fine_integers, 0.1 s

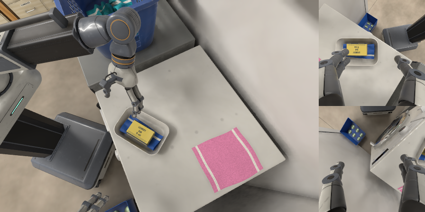R 644 -107 1024, 0 0 -100, 0 100 0, 126, tips 0 -75 146, 12 74 147, -12 74 147. L 584 237 1017, -10 -47 -88, -97 24 -1, 106, tips 0 63 146, 12 -60 147, -12 -60 147. Camera 801 94 1508, -18 32 -93, 94 33 -7
64441,-10679,102383,7,-31395,11,12610,0,-7487,14559,1152,7361,14675,-1151,7361,14675,58365,23672,101679,16794,-21466,4410,10584,0,6261,14566,1151,-6041,14674,-1152,-6024,14705

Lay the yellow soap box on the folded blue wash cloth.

done
